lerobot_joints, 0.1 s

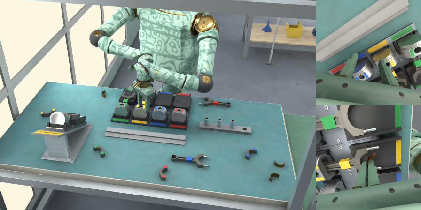R joints 77 6 -104 111 99 -98 17, 279 31 83, 0 0 -100, -85 -53 0, 3. L joints 54 31 -55 105 110 -136 95, 441 155 135, 1 -1 -100, -25 -97 1, 50. Torso joints 400. Base. Camera 1541 1127 1152, -64 -51 -57, -63 78 1
{"right_j1.pos": 77.3, "right_j2.pos": 6.3, "right_j3.pos": -103.8, "right_j4.pos": 111.4, "right_j5.pos": 98.5, "right_j6.pos": -98.5, "right_j7.pos": 16.9, "right_grip.pos": 3, "left_j1.pos": 54.0, "left_j2.pos": 31.1, "left_j3.pos": -55.2, "left_j4.pos": 105.1, "left_j5.pos": 109.6, "left_j6.pos": -135.7, "left_j7.pos": 95.0, "left_grip.pos": 45, "t1.pos": 399.7, "forward.pos": 0.0, "left.pos": 0.0, "turn_left.pos": 0.0}

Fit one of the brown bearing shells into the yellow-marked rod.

{"right_j1.pos": 76.2, "right_j2.pos": 6.1, "right_j3.pos": -104.5, "right_j4.pos": 110.7, "right_j5.pos": 96.8, "right_j6.pos": -98.1, "right_j7.pos": 16.2, "right_grip.pos": 0, "left_j1.pos": 54.0, "left_j2.pos": 31.1, "left_j3.pos": -55.2, "left_j4.pos": 105.1, "left_j5.pos": 109.5, "left_j6.pos": -135.7, "left_j7.pos": 95.0, "left_grip.pos": 45, "t1.pos": 399.6, "forward.pos": 0.0, "left.pos": 0.0, "turn_left.pos": 0.0}
